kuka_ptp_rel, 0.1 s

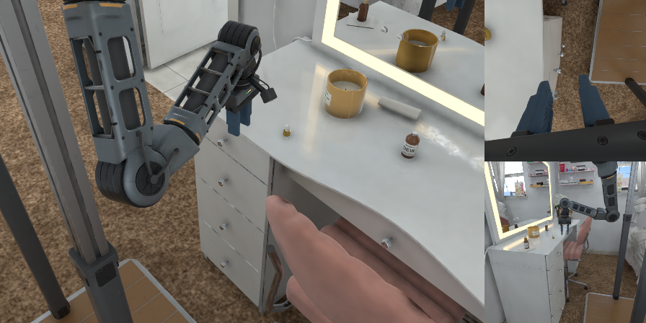R joints -53 -33 49 135 25 -109 -85, 552 -80 372, 2 0 -100, -97 -22 -2, 34. Torso joints 476. Camera -59 -716 1097, 51 52 -69, 72 -69 2

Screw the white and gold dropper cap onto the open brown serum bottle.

PTP_REL {A1 -3.85, A2 -1.27, A3 2.86, A4 -0.78, A5 1.73, A6 0.84, A7 -1.95}
GRIP(38.4)
SET_torso({t1 -1.3})
